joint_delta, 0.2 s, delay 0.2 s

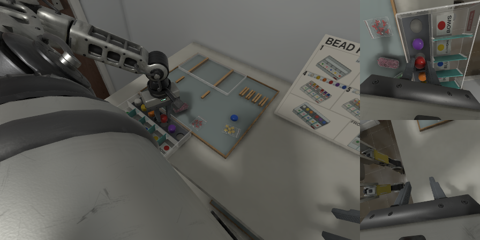R joints 94 54 -116 120 -81 43 -39, 350 -111 944, -4 50 -87, 100 8 0, 48. L joints 24 88 -57 118 -109 62 -68, 290 390 857, 0 -1 -100, -97 22 0, 28. Torso joints 476. Base. Head 50 53. Camera 88 57 1341, 39 46 -80, 77 -64 0

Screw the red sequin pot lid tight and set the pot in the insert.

R501499501499502501499500 L493489495491488493503473 B500500500
